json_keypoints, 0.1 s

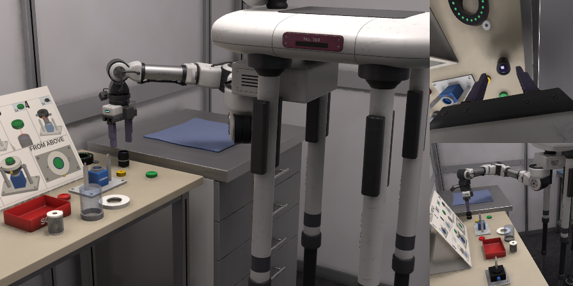R 723 -45 87, 0 0 -100, -1 -100 0, 62. Base. Camera -526 1405 644, 51 -81 -29, -85 -53 0
{"arm": {"points": [723.7, -45.4, 206.9, 723.4, -3.9, 87.1, 723.0, -85.6, 86.7]}, "base": [0.0, 0.0, 0.000]}

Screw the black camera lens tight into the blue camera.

{"arm": {"points": [721.2, -47.4, 199.9, 721.8, -5.3, 80.3, 721.4, -86.9, 79.5]}}
